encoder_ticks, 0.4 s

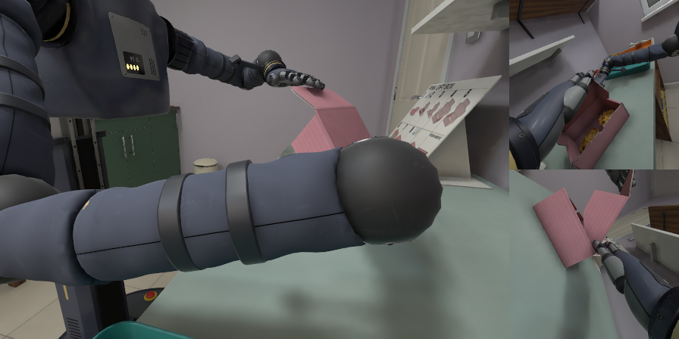R joints 30 25 -15 79 95 -70 -94, 604 -139 846, 44 47 -76, -9 87 49, 30, tips 57 103 75, 27 143 97, 4 153 102, -18 145 98, -40 124 85. L joints 65 65 -72 134 72 -29 16, 421 66 977, 13 -45 -88, -51 74 -45, 30, tips 56 -104 74, 27 -143 97, 4 -154 102, -18 -144 98, -40 -123 85. Torso joints 648. Base. Camera 496 -507 1011, -22 94 -27, 97 24 1
2390,2335,1876,2942,3123,1256,973,30,57,103,75,27,143,97,4,153,102,-18,145,98,-40,124,85,2784,2784,1227,3568,2866,1713,2231,30,56,-104,74,27,-143,97,4,-154,102,-18,-144,98,-40,-123,85,648,0,0,2048

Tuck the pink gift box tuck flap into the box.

2390,2335,1876,2942,3123,1257,972,30,55,104,75,27,144,97,4,154,102,-18,145,98,-40,125,84,2775,2776,1221,3556,2859,1718,2225,30,55,-104,74,27,-144,96,4,-153,101,-18,-145,97,-40,-121,86,648,0,0,2048
